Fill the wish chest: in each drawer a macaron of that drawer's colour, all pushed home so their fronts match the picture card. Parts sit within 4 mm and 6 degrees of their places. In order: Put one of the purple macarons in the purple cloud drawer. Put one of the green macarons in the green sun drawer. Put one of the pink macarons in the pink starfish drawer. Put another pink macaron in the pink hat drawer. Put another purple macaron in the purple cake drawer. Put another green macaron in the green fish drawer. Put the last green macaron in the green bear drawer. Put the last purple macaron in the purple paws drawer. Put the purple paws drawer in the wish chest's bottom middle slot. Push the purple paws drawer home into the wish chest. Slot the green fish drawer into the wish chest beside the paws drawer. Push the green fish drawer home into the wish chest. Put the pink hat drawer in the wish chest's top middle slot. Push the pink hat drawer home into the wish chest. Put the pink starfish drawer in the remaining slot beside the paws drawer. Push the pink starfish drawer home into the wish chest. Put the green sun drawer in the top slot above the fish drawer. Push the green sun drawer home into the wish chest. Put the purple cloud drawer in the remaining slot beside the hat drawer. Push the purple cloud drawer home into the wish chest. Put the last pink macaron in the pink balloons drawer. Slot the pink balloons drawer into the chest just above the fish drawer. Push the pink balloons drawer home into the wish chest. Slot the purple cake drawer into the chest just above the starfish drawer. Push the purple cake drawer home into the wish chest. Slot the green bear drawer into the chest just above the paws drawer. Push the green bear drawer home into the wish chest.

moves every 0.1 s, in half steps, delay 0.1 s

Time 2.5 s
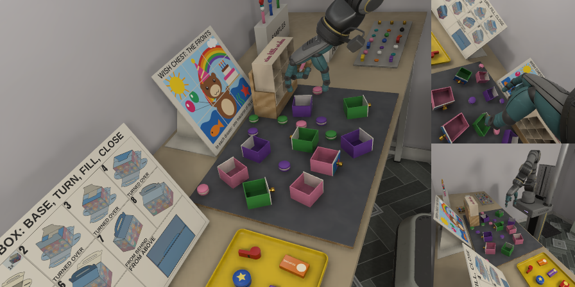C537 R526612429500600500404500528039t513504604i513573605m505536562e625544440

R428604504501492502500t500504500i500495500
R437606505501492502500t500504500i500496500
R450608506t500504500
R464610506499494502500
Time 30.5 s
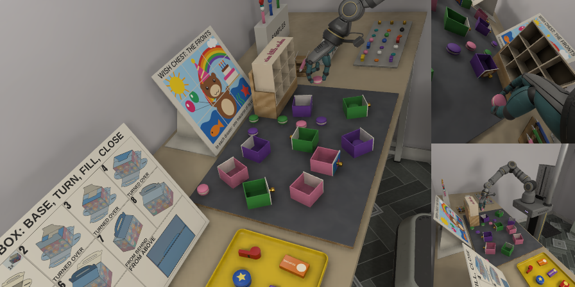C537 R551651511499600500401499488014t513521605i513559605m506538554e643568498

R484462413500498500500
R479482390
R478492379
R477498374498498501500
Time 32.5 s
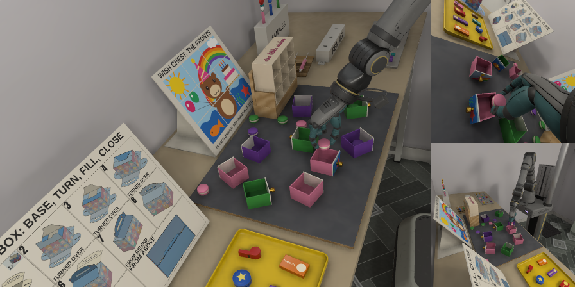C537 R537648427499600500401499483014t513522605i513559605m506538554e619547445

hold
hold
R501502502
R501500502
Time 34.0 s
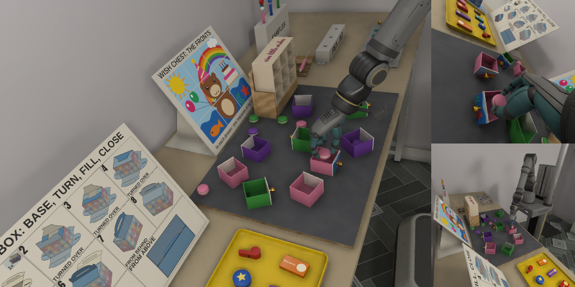C537 R537654426499600500401499483014t513522605i513559605m506538554e614550442

hold
R501504502t500505499i500496500
Rt500501500i500499500
Rt500499500i500501500
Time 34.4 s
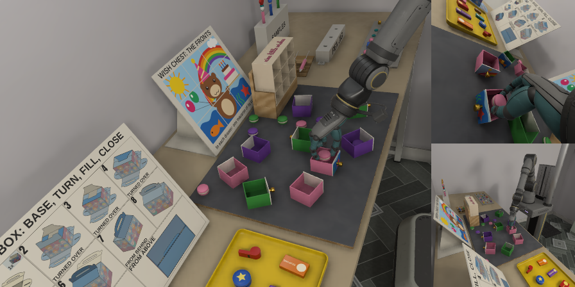C537 R537655427499600500401499483014t513522605i513559605m506538554e613550442

Rt500498500i500501500
Rt500498500i500502500
Rt500498500
hold
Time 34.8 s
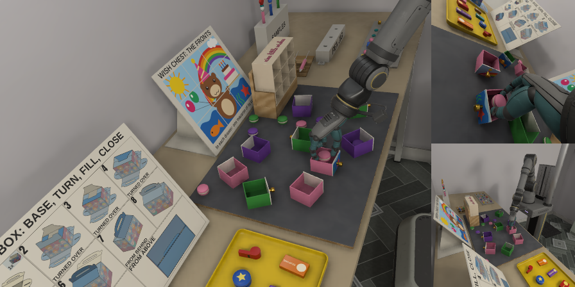C537 R537656426499600500401499483017t513520605i513561605m506538554e613550442

Rt500497500m500499503
Ri500499500m500499506
Rt500499500m500499506
Rm500500505
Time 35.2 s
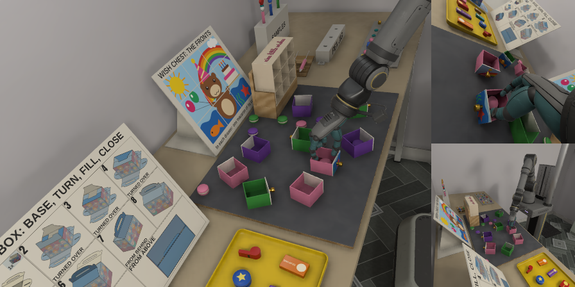C537 R537656426499600500401499483020t513517605i513562605m506537557e613550442

hold
hold
hold
R501486502
R501474504
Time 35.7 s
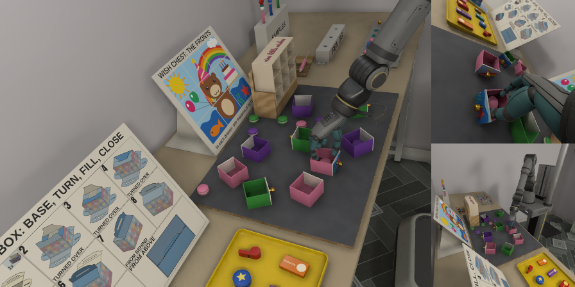C537 R537655426499600500401499483019t513517605i513561605m506537562e614550442

R501456510
R500448521500502500500t500499500i500502500
R493454550500510500500
R489470580500516500500t500498500
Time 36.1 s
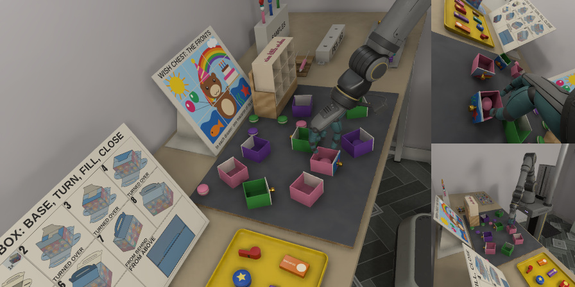C537 R537649428499600500401499484020t513517605i513562605m506537562e617548444

R485486608500522500500i500502500
R481494626500524500500
R481498632500526500500t500498500i500502500
R481498632500526500500i500501500
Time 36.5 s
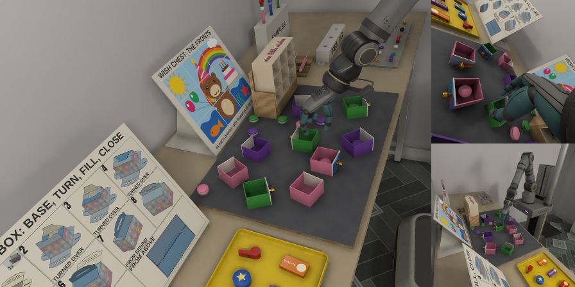C537 R534647443499600500400499494022t513515605i513564605m506537562e619547450

R483498630500526500500t500497500i500502500
R485500625500526500500
R488510605500522500500
R489520580500516500500i500501500
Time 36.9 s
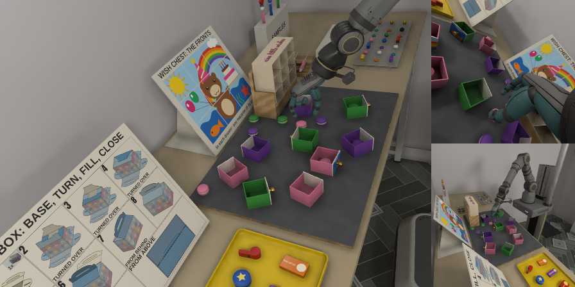C537 R532647463499600500400499508026t512513605i513566605m506537562e618549458

R493530548
R496532524
R498524509
R501514502
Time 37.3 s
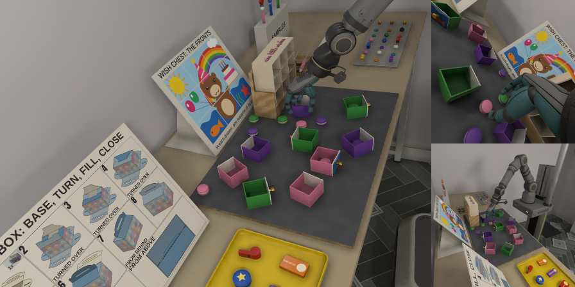C537 R530652471499600500401499513027t512512605i513566605m506537562e614552462

hold
hold
hold
R500510500
R501522498
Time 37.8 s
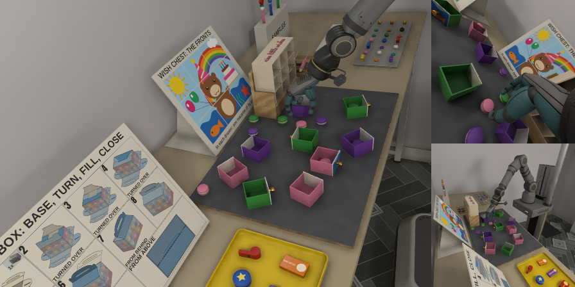C537 R530652471499600500401499514027t512512605i513566605m506537562e614553462

R501538498
R502548499502502499500
R502548499
R502540499
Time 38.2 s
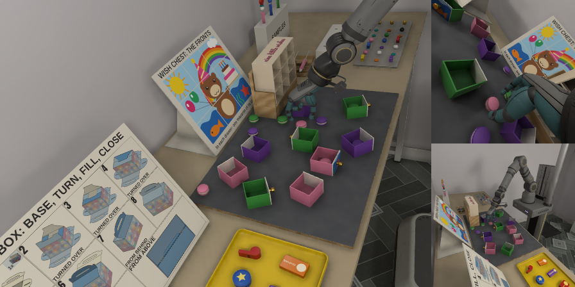C537 R531658470499600501401499514027t512512605i513566605m506537562e611554462

R502526499
hold
R500504500
hold
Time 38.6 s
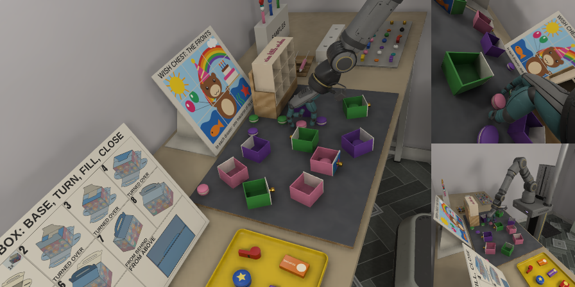C537 R531662470499600501401499514027t512512605i513566605m506537562e608556460

hold
Rt500504500i500497500
Rt500506500i500495500
Ri500495500
Rt500506500i500495500
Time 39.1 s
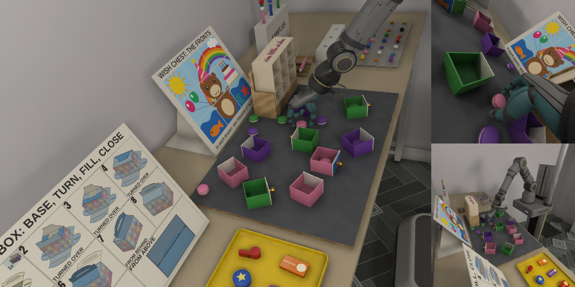C537 R531662470499600501401499514020t512517605i513562605m506537562e608556460

Rt500506500i500494500
Rt500505500i500494500
Rt500501500i500498500
Rt501505499i501495499
Rt501508498i501493498m500500497
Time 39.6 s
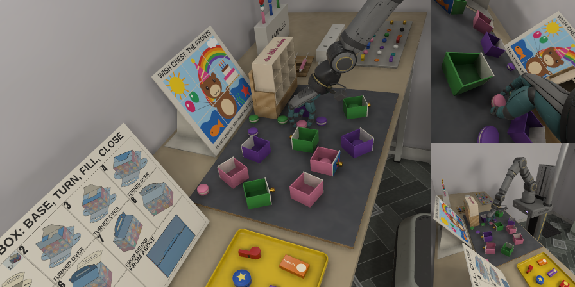C537 R531662470499600501401499514016t512520605i512559606m506537562e608556460

hold
Rt500509498i501492498
Rm500500497
hold
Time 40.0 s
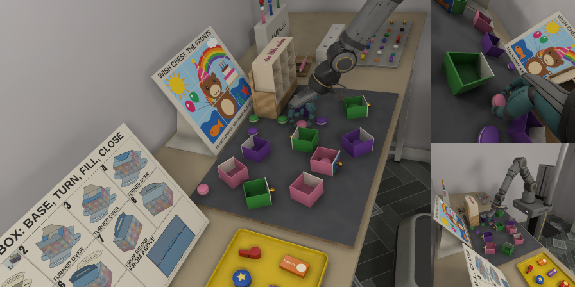C537 R531662470499600501401499514014t513521605i513559605m506537559e608556460

Rm500500497
hold
R501498502
R501486502m500501498
R499472502
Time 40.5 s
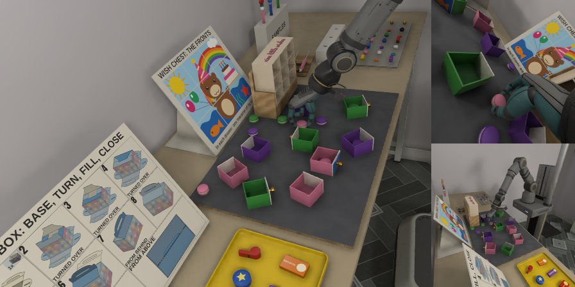C537 R531662470499600501401499514014t512521605i513559605m506537556e608556460

R498448501
R499430498
R499416488
R497416474499498498500
